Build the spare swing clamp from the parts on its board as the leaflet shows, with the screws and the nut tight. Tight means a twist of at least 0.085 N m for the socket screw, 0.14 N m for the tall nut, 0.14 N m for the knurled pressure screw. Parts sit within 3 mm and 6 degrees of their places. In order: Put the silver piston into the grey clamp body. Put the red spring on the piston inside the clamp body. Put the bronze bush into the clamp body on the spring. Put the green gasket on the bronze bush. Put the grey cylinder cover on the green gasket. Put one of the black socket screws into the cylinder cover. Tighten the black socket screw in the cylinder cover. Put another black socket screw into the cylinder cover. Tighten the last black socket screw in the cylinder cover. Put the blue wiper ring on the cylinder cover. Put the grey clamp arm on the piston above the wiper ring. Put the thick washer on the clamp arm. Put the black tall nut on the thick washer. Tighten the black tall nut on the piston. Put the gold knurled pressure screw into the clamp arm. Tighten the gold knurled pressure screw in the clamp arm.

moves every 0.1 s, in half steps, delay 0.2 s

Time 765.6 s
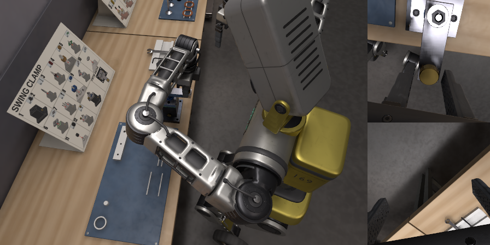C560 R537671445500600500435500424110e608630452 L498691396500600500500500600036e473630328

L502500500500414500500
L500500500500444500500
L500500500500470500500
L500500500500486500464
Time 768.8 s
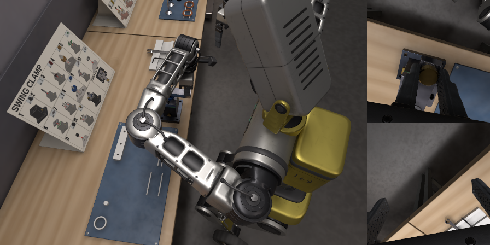C560 R537671444500600500435500424110e608630452 L499691396500600500488500401024e472640329

hold
L500500502500496500512
hold
hold
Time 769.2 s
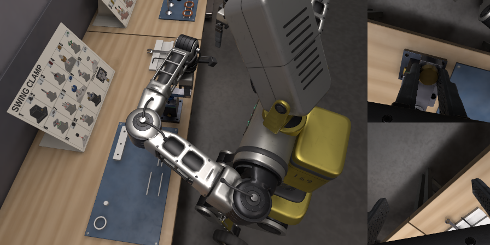C560 R537671445500600500435500424110e608630452 L499691396500600500490500400024e472640329

hold
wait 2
L500500498
L501500496
hold
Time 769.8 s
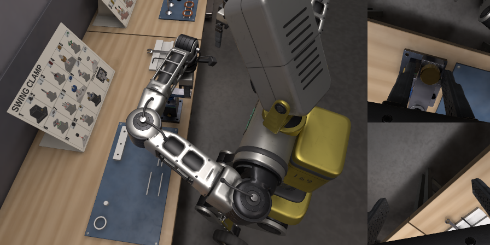C560 R537671445500600500435500424110e608630452 L499691396500600500491500400036e472640329

hold
L500500500500500500464
hold
hold
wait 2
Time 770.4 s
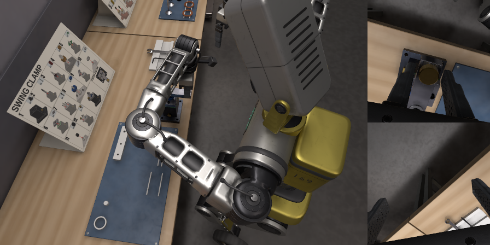C560 R537671445500600500435500424110e608630452 L499691396500600500491500400033e471640329

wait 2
L500500502500498500500
L500500502500494500500
L500500502
hold
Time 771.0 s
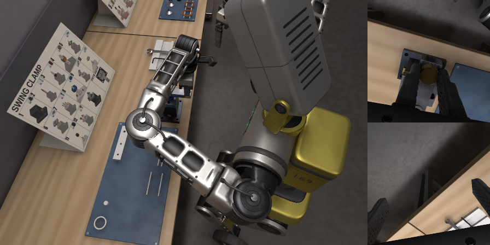C560 R537671445500600500435500424110e608630452 L499691396500600500493500400024e472640329

hold
L500500500500500500513
hold
hold
hold
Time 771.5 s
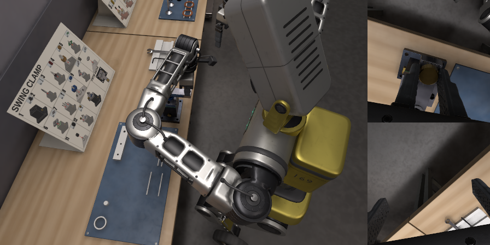C560 R537671445500600500435500424110e608630452 L499691396500600500494500400036e472640329

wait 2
L500468500
L504432501
L520416499
L537418497
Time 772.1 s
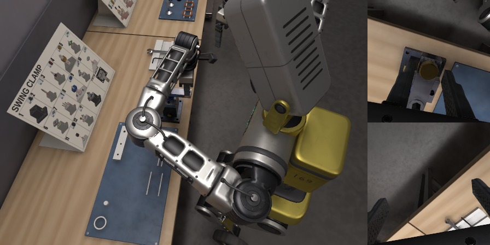C560 R537671445500600500435500424110e608630452 L499684396500600500494500400037e472636329

L545430496e523452509
L541448496e523448505
L525472497e516464502
L508492501
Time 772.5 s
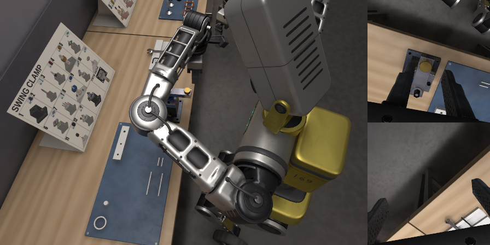C560 R537671445500600500435500424110e608630452 L508668395500600500494500400037e477625331

hold
L500500500
hold
hold
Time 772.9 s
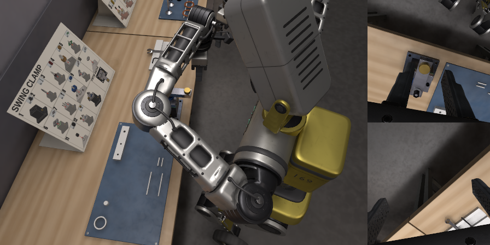C560 R537671445500600500435500424110e608630452 L509667396500600500494500400037e478624331

hold
hold
hold
hold
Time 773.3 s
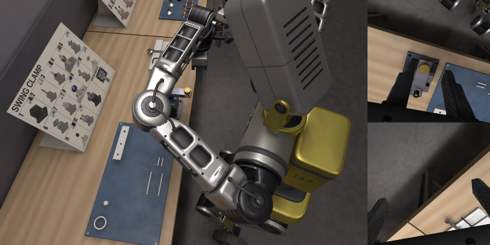C560 R537671445500600500435500424110e608630452 L509667396500600500494500400037e478623331

hold
hold
hold
hold
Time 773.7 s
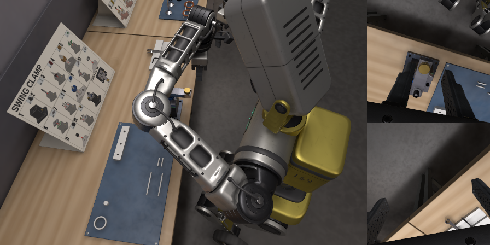C560 R537671445500600500435500424110e608630452 L509667396500600500494500400037e478623331

done
